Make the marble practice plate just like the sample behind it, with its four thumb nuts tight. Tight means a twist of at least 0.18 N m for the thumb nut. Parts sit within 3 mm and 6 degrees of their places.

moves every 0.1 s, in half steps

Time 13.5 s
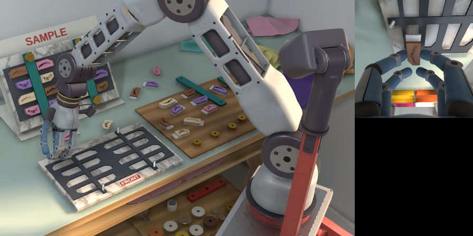C536 R430740542474595481561500420020t518482646i518518646m482512645r482488645e512616531

R496530496t500507498i500490497m500497499r500503499
R496540498500498498500t500508497i500489496m500495498r500505498
R498532498t500508497i500488496m500495498r500505498
R500522500t500507498i500489497m500498500r500502500
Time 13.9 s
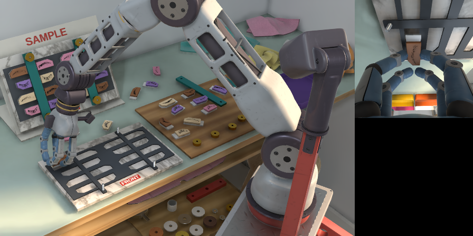C536 R430746541475595480561499421019t518483646i518518646m482508643r482492643e508620532

R504510502500502500500i500490497m500500501r500500501
R506504504t500506498i500491498m500502501r500498501
R506500506t500505498i500493498m500503500r500497500
R504500504502500498500t500502499i500496499m500501500r500499500
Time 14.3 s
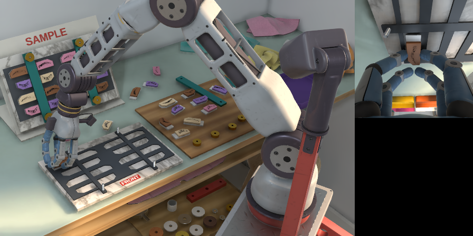C536 R431748542475595480561499421020t518482647i518518647m482509644r482491644e508620532

R502500502t500499500i500499500m500499500r500501500
Ri500501500m500499500r500501500
hold
Rt500499500i500501500m500501500r500499500
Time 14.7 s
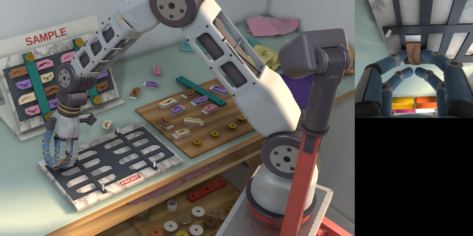C536 R431748542476595481561499421023t518481647i518520647m482509644r482491644e508620532

Ri500501500m500502500r500498500
Rt500496500i500504499m500504500r500496500
Rt500497500m500506501r500494501
Rt500499500i500502500m500508502r500492502
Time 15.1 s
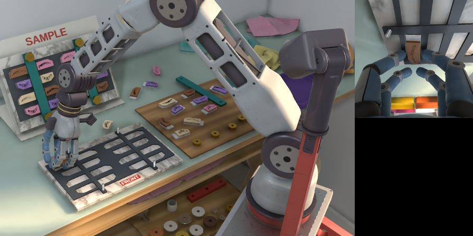C536 R431748542476595481561499421029t518477647i518522646m482513644r482487644e508620532

Ri500500501m500508502r500492502
R502502500510500498500
R502504498526502491500i500499500m500504501r500496501
R500502494540504486500
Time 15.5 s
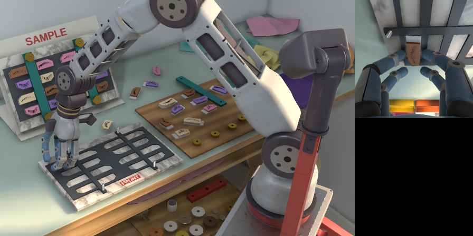C536 R432748542478597488560504420028t518478647i518522647m482520646r482480646e508620530

R494500496538504489500
R492498502522504495500
R492498506
R492498508
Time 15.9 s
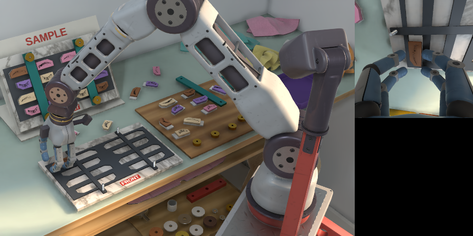C536 R430748543483598505559514420028t518478647i518522646m482521646r482479646e506620524

R492496506
R498492502
R502490498
hold
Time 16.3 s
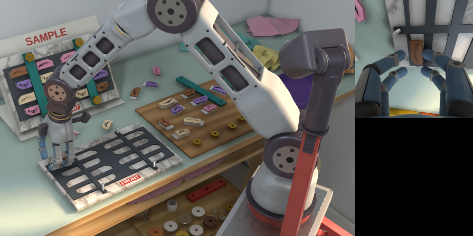C536 R430747544483598505559514420029t518478647i518523647m482521646r482479646e507619524

hold
hold
R502484502500496498500t500498500i500502500m500503500r500497500
R502470508498494496500
R499456528496492494500i500501500m500502500r500498500
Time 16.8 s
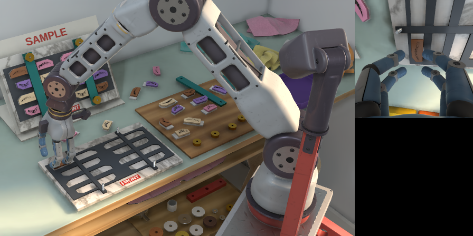C536 R430743544484599504561513422031t518477647i518524647m482523647r482477647e508618524

R498460552494490492500
R501466582494488492500
R502480602494488492500
R502502610494488490500
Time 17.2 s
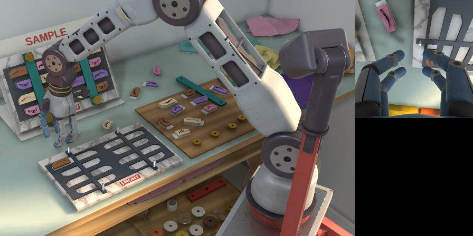C536 R431737559489599499567506426032t518476647i518524647m482524647r482476647e509619533

R498520604496488490500
R497534582496490492500
R496532556498492496500
R497522528
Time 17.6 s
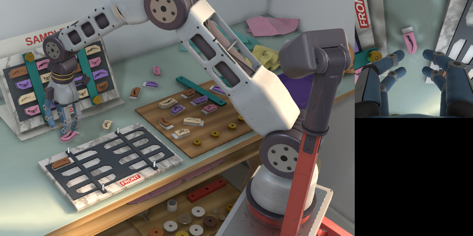C536 R430742575495600495572500431032t518476647i518524647m482524647r482476647e505628543

R500508510
hold
R500500500
hold
hold
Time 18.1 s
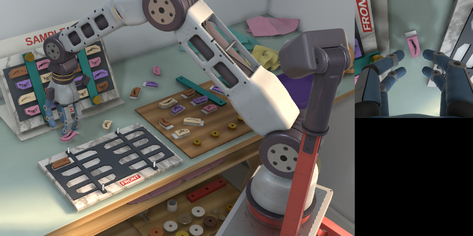C536 R430743577495600495573500431032t518476647i518524647m482524647r482476647e504629544

R498522498
R496544498
R496550498
R500536498t500503500i500498500m500498500r500502500
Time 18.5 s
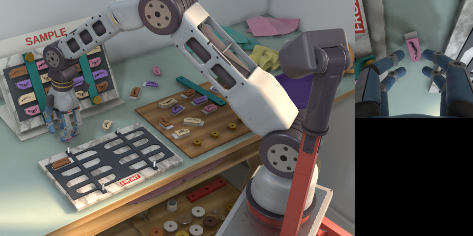C536 R430750577495600495573500431032t518476647i518524647m482524647r482476647e502632545

R500522498t500506500i500495500m500495500r500505500
R500516500t500506500i500495500
Rt500505500i500495500m500495500r500505500
Rt500503499i500497499m500497499r500503499
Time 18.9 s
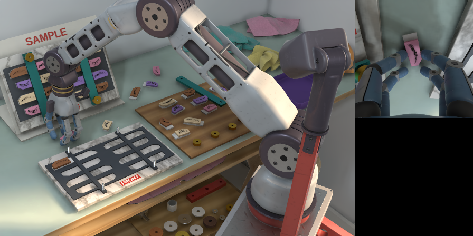C536 R430753576495600495573500431022t518482647i518520647m482519647r482481647e501634546

Rt500505497i500492497m500493497r500507497
Rt500508496i500487495m500490496r500510496
Rt500508497i500488496
R500498500
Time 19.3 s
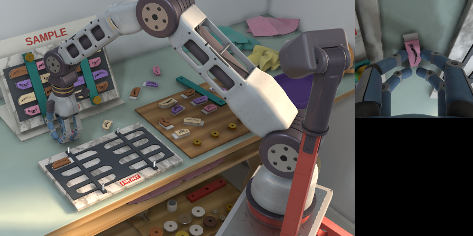C536 R430753577495600495573500431020t518483646i518519646m482510643r482490643e501634546

R500492498
R502486498500512500500
R502478500498532500500
R504472498498560500500
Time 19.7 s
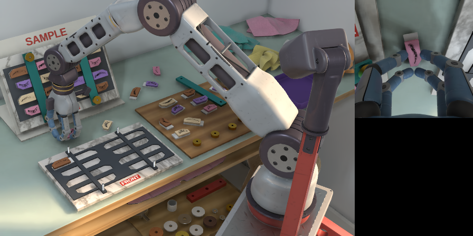C536 R430750576494600495566500425020t518483646i518519646m482508643r482492643e502632545

R508464494498588500500
R512460490500604500500
R516462489500610502500
R519466485500612502500
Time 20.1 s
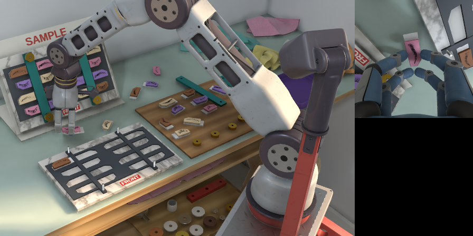C536 R432743575492600500505500400020t518483646i518519646m482508643r482492643e506625542

R525468483500612502500
R529472481500612500500
R531478479500612500500
R531486479500612502500
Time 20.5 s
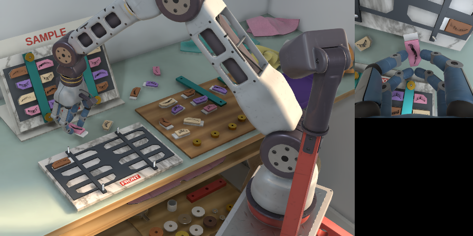C536 R438737571493600506433500426020t518483646i518519646m482508643r482492643e512619537

R533492477502612502500
R535498475502612500500
R535502475500612500500
R535506477502612500500
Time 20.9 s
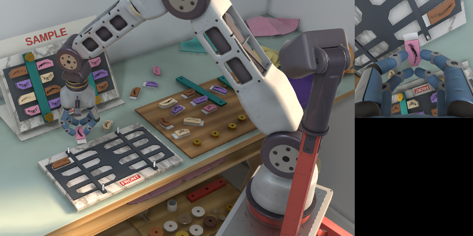C536 R444736567498599511401500484020t518483646i518519646m482508643r482492643e514615532

R535508477502612500500
R535514475502612500500
R533518477502614500500
R527518479502602498500
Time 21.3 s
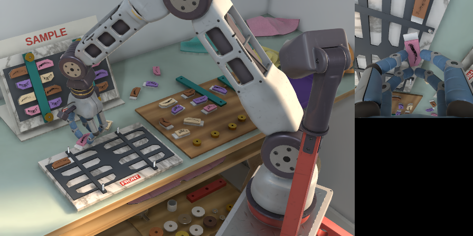C536 R451739562506599510419499558020t518483646i518519646m482508643r482492643e514615531

R521516485500580498500
R514510491500550500500
R506506496500524500500
hold
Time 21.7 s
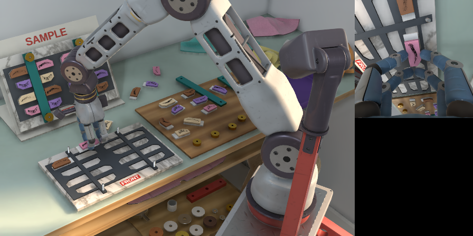C536 R455741559511599507457499590020t518483646i518519646m482508643r482492643e513615531

R500500500
hold
R500502500t500510497i500486495m500497499r500503499
R500514502498494502500t500515494i500478491m500490496r500510496
R502528502498488502500t500517493i500476489m500488494r500512494
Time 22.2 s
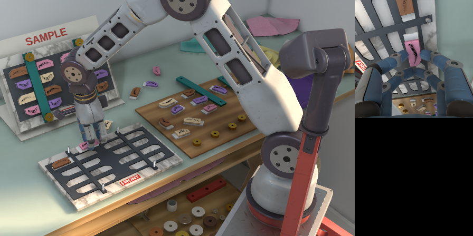C536 R455742559511599506457499590019t518483646i518519646m482507642r482493642e513616531

R502532502498490502500i500476490m500490495r500510495
R500528500t500515494i500479492m500493497r500507497
R496518498t500513495i500481493m500495498r500505498
R494508496t500512496i500482494m500496499r500504499
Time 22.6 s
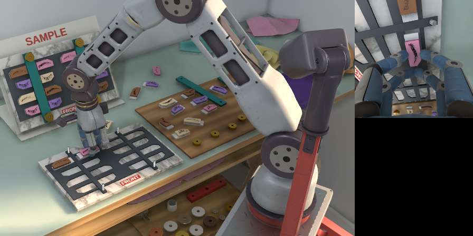C536 R455748559510599506452500588019t518484646i518518646m482506642r482494642e511618532

R494502494t500511496i500483494m500497499r500503499
R494500494t500508497i500488496m500498499r500502499
Rt500503499i500496499m500499500r500501500
Rt500500499i500500499m500500499r500500499
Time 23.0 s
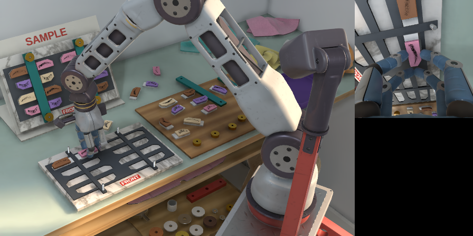C536 R454748559510599506452499588019t518483646i518519646m482507642r482493642e510618532

Rt500499500i500500499
Rt500499500m500501500r500499500
Rt500499500i500501500m500501500r500499500
Rt500497500i500502500m500503500r500497500
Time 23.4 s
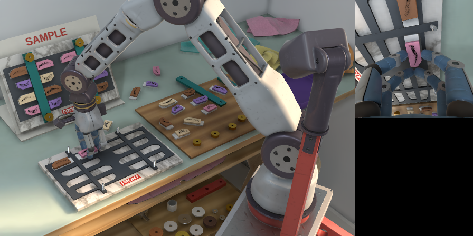C536 R454748558510599506452499588023t518482646i518521646m482508642r482492642e510618532

Rt500496500i500503500m500503500r500497500
Rt500498500i500502500m500505501r500495501
Rm500508503r500492503
R500500500502496502500i500499500m500509503r500491503
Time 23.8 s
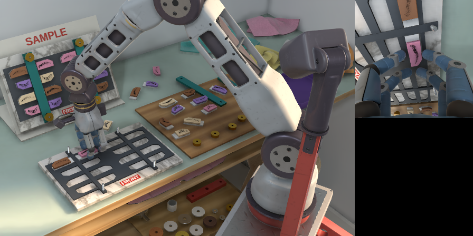C536 R454748558510599506452499588029t518478646i518523646m482512643r482488643e510618532

R500500500512480510500m500508503r500492503
R498498500521466515500
R496498502517474513500t500499500m500503501r500497501
R494500508
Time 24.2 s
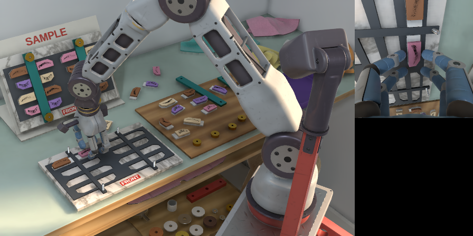C536 R453748559500599517439487578028t518478646i518522646m482521646r482479646e512615529

R492500512500498502500
R492498512
R498494506
R502490500t500501500
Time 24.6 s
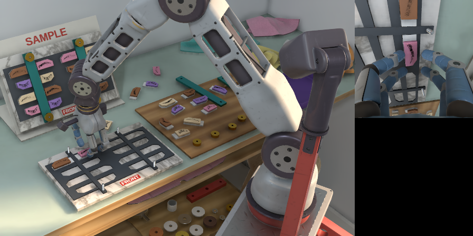C536 R452748561499599516438487578029t518477647i518522646m482521646r482479646e513616530

R504490498
R502496498
hold
hold
hold
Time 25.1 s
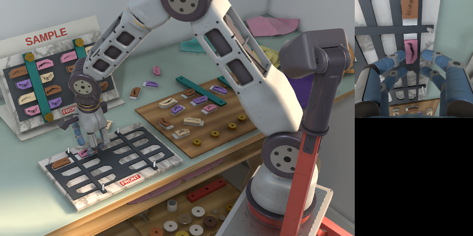C536 R453746560499599517438487578028t518478646i518522646m482521646r482479646e513615529

R502484504500494498500t500498500i500502500m500503500r500497500
R506468512500488498500
R519456535500480496500
R534458559500476494500
